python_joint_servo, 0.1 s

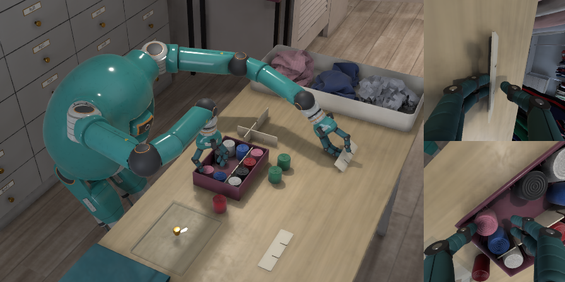R joints 115 53 -74 113 95 -87 36, 445 -52 68, 4 4 -100, 64 77 5, 57, tips 0 -38 145, 12 36 147, -12 36 147. L joints 105 48 -79 48 -106 40 28, 838 242 31, 70 -6 -71, 71 -6 70, 17, tips 0 19 146, 12 -15 147, -12 -15 146. Torso joints 382. Base. Camera 1045 -1312 1262, -34 71 -62, 91 41 -2
right.servo_j([2.006, 0.923, -1.289, 1.971, 1.660, -1.518, 0.621])
right.gripper.move(0.057)
right.move_thumb(0.000, -0.038, 0.145)
right.move_index(0.012, 0.036, 0.147)
right.move_middle(-0.012, 0.036, 0.147)
left.servo_j([1.828, 0.831, -1.374, 0.832, -1.847, 0.702, 0.485])
left.gripper.move(0.017)
left.move_thumb(0.000, 0.019, 0.146)
left.move_index(0.012, -0.015, 0.147)
left.move_middle(-0.012, -0.015, 0.146)
torso.move(0.382)
base.move(0.000, 0.000, 0.000)

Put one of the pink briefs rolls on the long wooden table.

right.servo_j([2.013, 0.877, -1.293, 1.913, 1.652, -1.519, 0.608])
right.gripper.move(0.056)
right.move_thumb(0.000, -0.038, 0.146)
left.servo_j([1.831, 0.894, -1.388, 0.953, -1.893, 0.719, 0.570])
left.gripper.move(0.034)
left.move_thumb(0.000, 0.026, 0.145)
left.move_index(0.012, -0.025, 0.147)
left.move_middle(-0.012, -0.024, 0.146)
